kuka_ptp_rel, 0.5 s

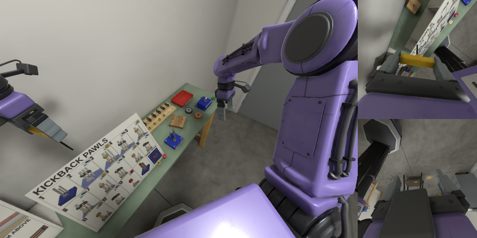R joints 152 8 -13 99 11 -82 -18, 433 -388 251, -33 -12 -94, 53 -84 -8, 94. L joints 152 53 56 107 85 122 -32, 424 246 411, 0 0 -100, -58 -81 0, 83. Torso joints 834. Base. Camera 123 -27 686, 61 -22 -76, -35 -94 0

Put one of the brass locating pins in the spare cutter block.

R: PTP_REL {A1 -12.92, A2 13.87, A3 28.36, A4 -9.18, A5 -22.75, A6 0.87, A7 9.37}
L: PTP_REL {A1 -0.03, A2 0.01, A3 0.02, A4 0.07, A5 0.01, A6 -0.05, A7 0.08}
L: GRIP(73.4)
